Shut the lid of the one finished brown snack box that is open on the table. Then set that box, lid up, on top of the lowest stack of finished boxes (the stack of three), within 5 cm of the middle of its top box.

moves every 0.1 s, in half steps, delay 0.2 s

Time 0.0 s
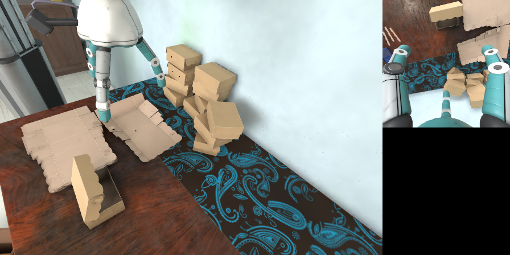C544 R469551325500600500506500600142t500418647i571541647m429541647e452490344

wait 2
R498500501500504500500
R497500499500510500500
R495500499502514499500
R493500499502520499500
R489500501502528499500
R487500501502532499500
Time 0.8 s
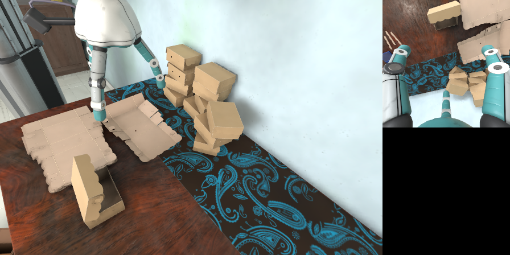C544 R468551325500600501517499599142t500418647i571541647m429541647e451490343

R486500499502538499500
R483500498502542499500
R481500499502546499500
R481500499503552498500
R479500500503554498500
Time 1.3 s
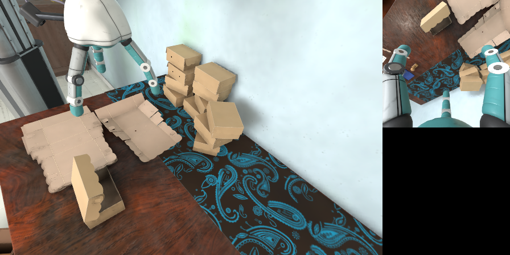C544 R464551325502600502552497586142t500418647i571541647m429541647e446490343

R479500500504556500500
R478500501504560500500
R477500499506562499500
R477500499506562499500
R478500501506562499500
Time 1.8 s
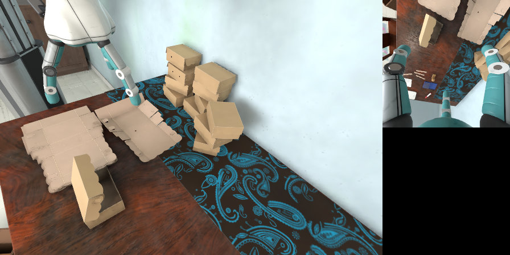C544 R458551325505600504589494545142t500418647i571541647m429541647e439490342

R478500501507564501500
R478498501507564501500
R478498501507560501500
R478498501507558501500
R480500502506556503500
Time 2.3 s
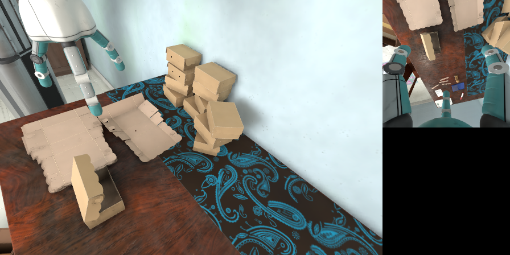C544 R452551325508599507599493487142t500418647i571541647m429541647e432490341

R482500501506554503500
R482500501507550501500
R482498501507544501500
R485498502505540501500
R489500501505536501500
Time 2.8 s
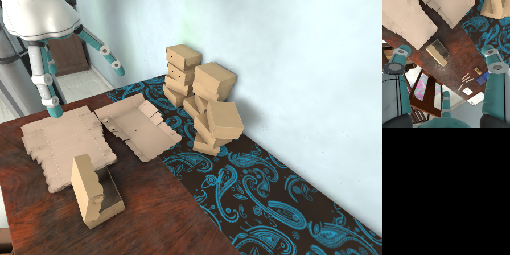C544 R447551326511599509581496442142t500418647i571541647m429541647e426490341

R489500501504530500500
R491500500503524501500
R494498501503520501500
R496498500503514501500
hold
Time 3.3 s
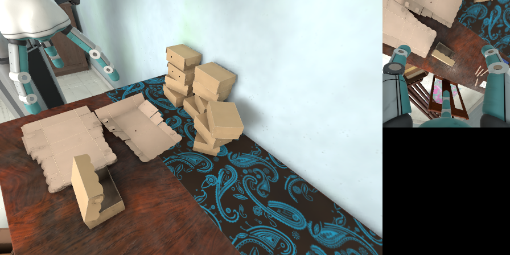C544 R444550326512599509562500422142t500418647i571541647m429541647e423490341

R500500500500502500500
hold
hold
hold
R500504500
R500510500e500512500
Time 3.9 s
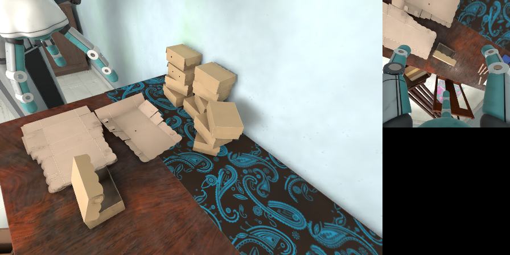C544 R444550326512599509560500420142t500418647i571541647m429541647e422490341

R500522500e500522500
R500532500e500532500
R500542500e500540500
R500550500e501544502
R500558500e504544502
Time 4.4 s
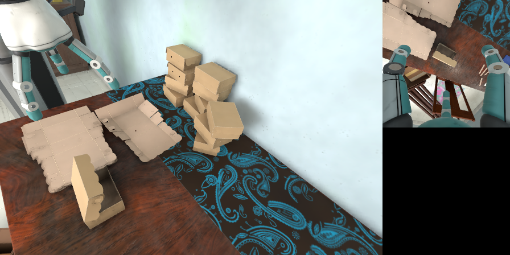C544 R444557326512599509560500420142t500418647i571541647m429541647e422496341

R500558500e504544502
R500556500e500544500
R500558500e500544500
R500556500e500544500
R500556500e500544500
